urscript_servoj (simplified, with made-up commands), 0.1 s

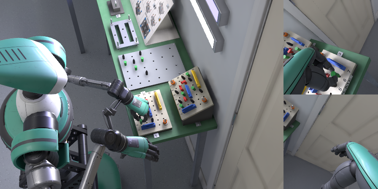R joints 101 84 -71 144 -100 87 -120, 350 -225 341, 0 0 -100, 100 0 0, 96, tips 15 -12 123, 21 106 124, 4 106 125, -13 107 122, -28 104 102. L joints 0 22 -27 126 13 -74 10, 387 75 50, 3 -1 -100, -90 44 -3, 3, tips 15 -33 124, 16 -58 126, 7 -44 66, -10 -42 58, -22 -41 52. Torso joints 333. Base. Camera 336 -831 1652, 4 55 -84, 99 -14 -4
right: servoj([1.7650, 1.4616, -1.2431, 2.5127, -1.7374, 1.5151, -2.0948])
right: rq_move(0)
right: set_thumb([0.015, -0.012, 0.123])
right: set_index([0.021, 0.106, 0.124])
right: set_middle([0.004, 0.106, 0.125])
right: set_ring([-0.013, 0.107, 0.122])
right: set_little([-0.028, 0.104, 0.102])
left: servoj([0.0033, 0.3848, -0.4696, 2.1962, 0.2206, -1.2935, 0.1791])
left: rq_move(246)
left: set_thumb([0.015, -0.033, 0.124])
left: set_index([0.016, -0.058, 0.126])
left: set_middle([0.007, -0.044, 0.066])
left: set_ring([-0.010, -0.042, 0.058])
left: set_little([-0.022, -0.041, 0.052])
set_torso([0.333])
set_base([0.000, 0.000, 0.0000])

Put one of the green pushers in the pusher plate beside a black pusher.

left: servoj([0.0016, 0.3846, -0.4715, 2.1920, 0.2181, -1.2897, 0.1790])
left: rq_move(255)
left: set_thumb([0.016, -0.040, 0.123])
left: set_index([0.017, -0.050, 0.123])
left: set_little([-0.021, -0.040, 0.053])
set_base([0.000, 0.000, -0.0001])
